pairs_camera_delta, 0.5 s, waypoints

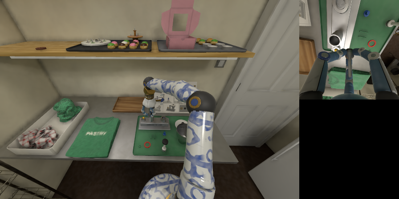R -1 106 768, 0 81 59, -34 56 -76, 17, tips 0 -15 146, 15 9 146, -15 8 146. Base. Camera 721, 0 -80 -60

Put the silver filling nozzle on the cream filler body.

position x=-47 y=+13 z=+70 rotation rx=+0.3 ry=+9.2 rz=+7.0 grip=-14 thumb thumb_x=+0 thumb_y=+10 thumb_z=-5 index index_x=-13 index_y=-7 index_z=-6 middle middle_x=+13 middle_y=-8 middle_z=-7 | base forward=+0 left=+0 turn_left=+0.0
